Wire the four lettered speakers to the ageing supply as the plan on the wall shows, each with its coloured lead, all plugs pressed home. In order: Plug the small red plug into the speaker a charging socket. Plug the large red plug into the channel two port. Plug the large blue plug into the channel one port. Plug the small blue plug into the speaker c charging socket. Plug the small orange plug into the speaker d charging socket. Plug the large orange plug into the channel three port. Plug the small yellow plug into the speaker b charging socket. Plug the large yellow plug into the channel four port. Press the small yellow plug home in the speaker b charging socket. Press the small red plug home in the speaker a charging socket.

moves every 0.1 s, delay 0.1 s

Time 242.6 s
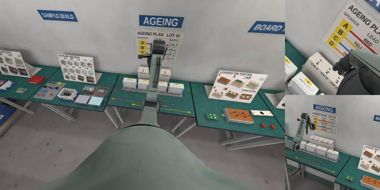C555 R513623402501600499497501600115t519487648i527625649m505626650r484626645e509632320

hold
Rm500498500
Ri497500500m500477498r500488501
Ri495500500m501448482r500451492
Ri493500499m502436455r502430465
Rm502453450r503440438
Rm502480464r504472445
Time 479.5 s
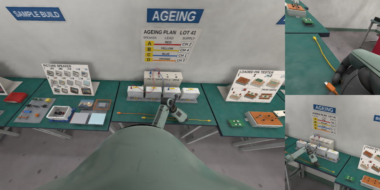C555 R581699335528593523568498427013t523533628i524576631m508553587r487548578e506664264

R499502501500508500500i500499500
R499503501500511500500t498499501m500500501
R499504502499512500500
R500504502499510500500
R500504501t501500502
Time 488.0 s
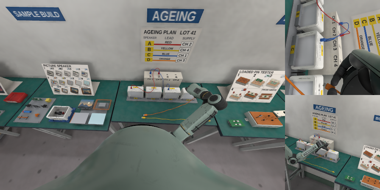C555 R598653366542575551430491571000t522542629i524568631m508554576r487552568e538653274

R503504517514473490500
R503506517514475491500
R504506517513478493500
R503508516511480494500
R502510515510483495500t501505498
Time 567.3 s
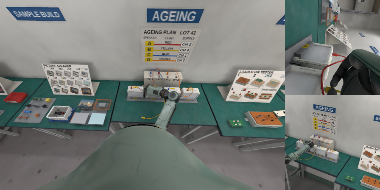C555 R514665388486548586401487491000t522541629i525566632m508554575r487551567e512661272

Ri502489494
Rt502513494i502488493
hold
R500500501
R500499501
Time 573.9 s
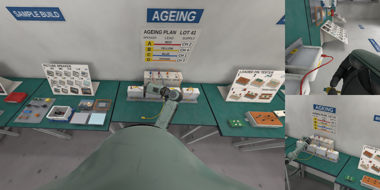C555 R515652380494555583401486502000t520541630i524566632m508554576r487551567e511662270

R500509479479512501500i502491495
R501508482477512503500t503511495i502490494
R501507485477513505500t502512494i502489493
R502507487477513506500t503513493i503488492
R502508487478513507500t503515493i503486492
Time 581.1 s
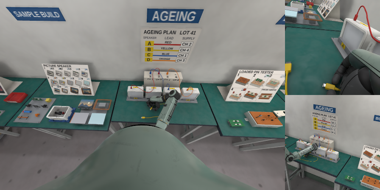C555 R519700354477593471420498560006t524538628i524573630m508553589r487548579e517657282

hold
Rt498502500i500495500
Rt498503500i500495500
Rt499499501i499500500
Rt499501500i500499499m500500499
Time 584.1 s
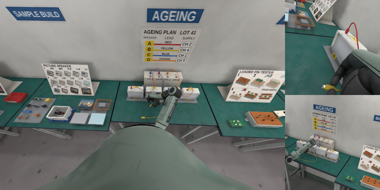C555 R517683356483597485426497567001t523540628i525567631m508552581r487550572e515659278

R492460504518495488500i501496497m500501497
R494463503520489488500t501505498i501495497r500501497
R495468504521485488500m500501497
R496473507522484489500t500506498r500501498
R497478510523484490500
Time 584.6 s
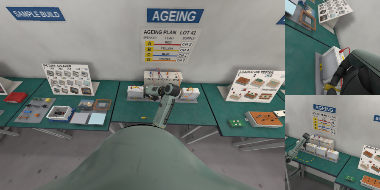C555 R515663361505597522414493551001t523540628i525567631m508554577r487551569e511660275

R498482512524484491500t500505498m500500499
R499487515526485492500
R500492519527486493500
R501497523527488495500
R501502526527490497500
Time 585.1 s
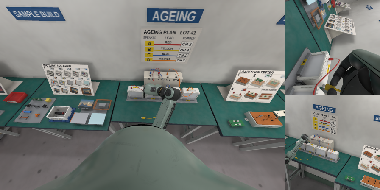C555 R514654372506574567402491520001t523541628i525567631m508554576r487552568e510662270

R501506527526492498500
R500511526522495499500
R500514523517497499500
R500515518513498500500
R500514512508499500500
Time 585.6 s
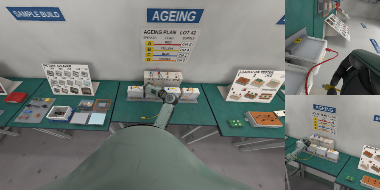C555 R514657387499541591401489504001t523541628i525567631m508554576r487552568e508663265

R500513506
R500509502t501504499r500500499
Rt501502499i500497498r499500500
Rm500499502r500499502
Ri500498499m500499504r500499503
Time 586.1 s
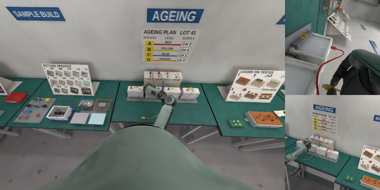C555 R514661389499537593401489503001t524540628i525567631m508554576r486552568e507664265

Rt500502499r500499503
R500501500m500500503r500499502
R500503500499500499500
R500505501
R500506501499499499500
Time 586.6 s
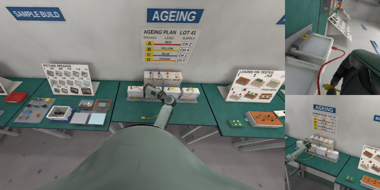C555 R514662389499537593401490503001t524540628i525567631m508553580r486550571e507664265

R500505500499499499500
R500502500499500499500
Rt499503499i501497499r500500501
hold
hold
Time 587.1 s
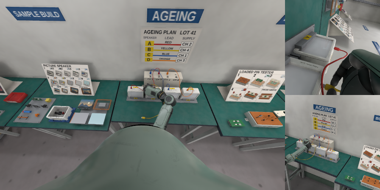C555 R514664389499539592400491503001t523540628i525567631m508553581r486550572e507664265

hold
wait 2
R501500499
hold
R500501500
R500501500500498500500
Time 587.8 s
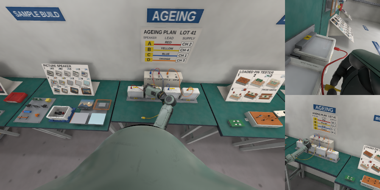C555 R515664389499539592400491503001t523540628i525567631m508553581r486550572e507664265

R500501499500496500500
R500501500500501500500
R500501500500507500500
R499500500500504500500
R500500499500498500500i500496498
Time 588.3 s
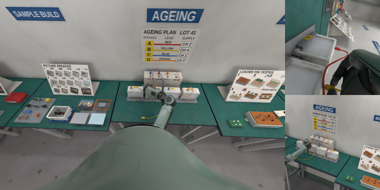C555 R515665389501539592400491505001t522540628i525567631m508553581r486550572e506664264

hold
R501500501500499500500
hold
hold
hold
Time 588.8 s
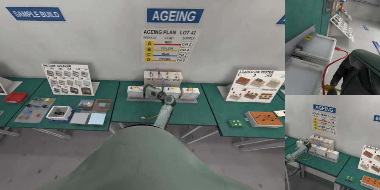C555 R515665389499539592400491503001t522540628i525567631m508553581r486550572e507664265

hold
R500500499
R499499498
R499498498
R500499498
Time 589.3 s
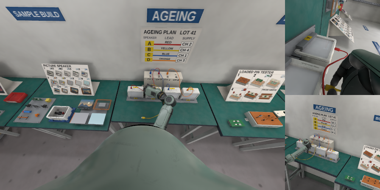C555 R514665389499539592400491503001t522540628i525567631m508553581r486550572e507664264

R500501498500498500500
R500502499500497500500
R500501501500502500500
R499501501500506500500
R499501501500500500500
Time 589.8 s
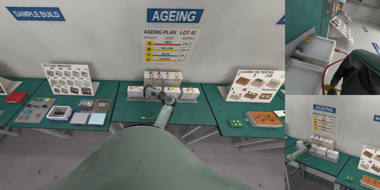C555 R514665388499539592400491502001t522540628i525567631m508553581r486550572e507664264

R501501502500494500500
R502501503500499500500t501504499m500500499r500500499
R500501502500506500500
R499501501500501500500t500503499
R500501501500494500500t501504499
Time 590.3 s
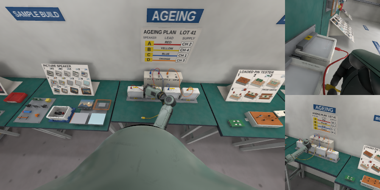C555 R514665389499539592400491503001t522540628i525567631m508553580r486550572e506664263

R502501502500497500500i501495498m500500499r500501499
R501501502500502500500t501503499i501496498
R499501500500503500500m500500501
R499501500t501504499i501495498m500500501
Rm500500499
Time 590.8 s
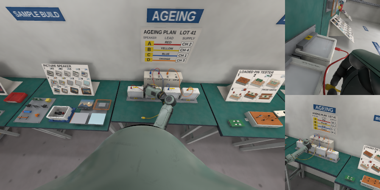C555 R515665390499539592400491502000t522540628i525567631m508553579r486551570e507664265

Rt500504499r500500499
hold
Rt501505498i501494497m500500499r500500498
R500501500500499500500t501507497i501493496m500501498
R501501500500497500500t501509496i501491495r500501499
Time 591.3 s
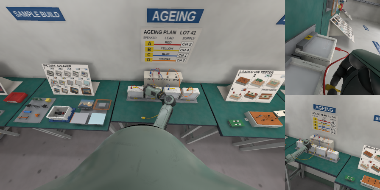C555 R515665390499539592400491503000t522541629i525567632m508553578r486551570e507664265

R501500500500495500500i502491495r500501499
R501500501500493500500m500500499
R501501501500494500500
R501501500500501500500t501507497
R500501500500508500500
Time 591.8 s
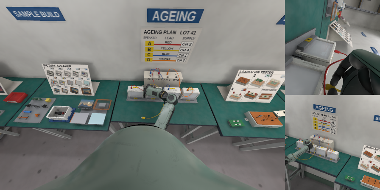C555 R514665390491538592401491494000t522542628i525567632m508554576r486552568e510662269

R499502500499513500500
R499502500500514500500
R500502500500507500500
R500502500500497500500
R501503500500491500500
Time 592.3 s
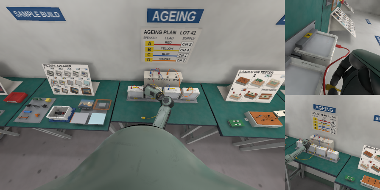C555 R515665390506539592401491511000t522542628i525567632m508554576r486552568e505664262

R502503500500489500500
R501503500500495500500
R500502501500503500500
hold
R500502500
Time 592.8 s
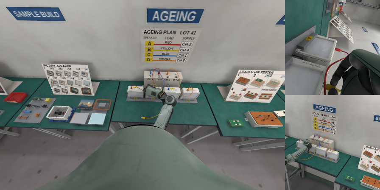C555 R515665390498539592400491501000t521542628i525567632m508554576r486552568e508663266

hold
hold
R500502500500497500500t502508497i501490494
R500502500500494500500
R501502501499493500500
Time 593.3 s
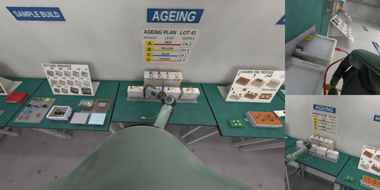C555 R515665390497539592400491500000t521542628i525567632m508554576r486552568e508663266

R501501501499492500500
R501502501500491500500
R501502501500491500500
R501501501500493500500
R501502501
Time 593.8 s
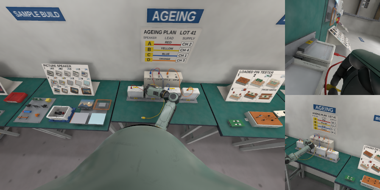C555 R514665390483539591402491485000t521542628i524567632m508554576r486552568e512661272

R500502501500503500500
R500502501499507500500
R499503500499508500500
R499502500500507500500
R500502500500502500500
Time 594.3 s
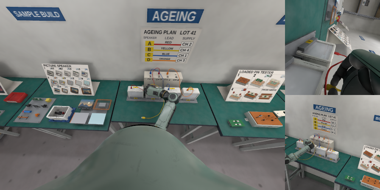C555 R515665390486539591401491489000t521542628i524567632m508554576r486552568e511662271

R500503500500498500500
hold
R500502500500499500500
hold
hold
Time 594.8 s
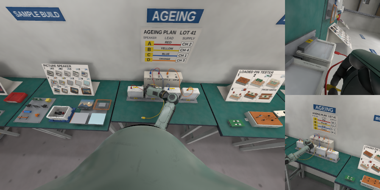C555 R514666390488539591401491490000t521542628i524567632m508554576r486552568e511662270

R500502500500498500500t502512495i503486492
R501502500500496500500
R501502500500496500500t502513495
R501503500i502485491
R500503500499502500500
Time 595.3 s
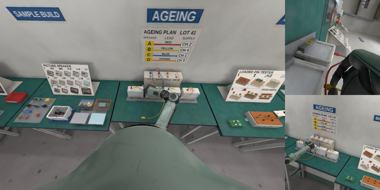C555 R515665390484539591401491487000t521542628i525567632m508554576r486552568e512661272

R499504500499505500500
R499504500500507499500
R501504500500507500500
R502504501500503500500
R502503501500498500500t505513494
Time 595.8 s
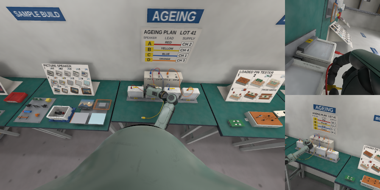C555 R514666390491539592401491494000t519543628i533566632m508554576r486552568e510663268

R502504501500495500500
R502504501500494499500
R502504501500498499500
R502504501500502500500
R501504501
